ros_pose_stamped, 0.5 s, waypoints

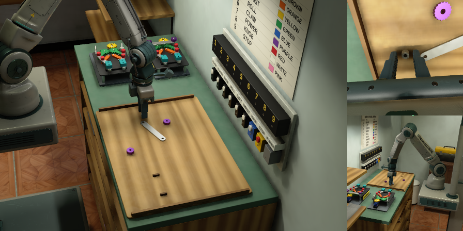R 461 -65 30, 0 0 -100, 1 -100 0, 28. Base. Camera 126 -1375 1038, 26 76 -60, 95 -30 3
pose: {position: {x: 0.4610, y: -0.0648, z: 0.0300}, orientation: {x: 1.000, y: 0.007, z: 0.000, w: 0.002}}
gripper: {position: 0.0277}
base: {forward: 0.0000, left: 0.0000, turn_left: 0.000}

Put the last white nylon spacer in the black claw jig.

pose: {position: {x: 0.4610, y: -0.0652, z: 0.0245}, orientation: {x: 1.000, y: 0.007, z: 0.001, w: 0.002}}
gripper: {position: 0.0000}
base: {forward: 0.0000, left: 0.0002, turn_left: 0.000}
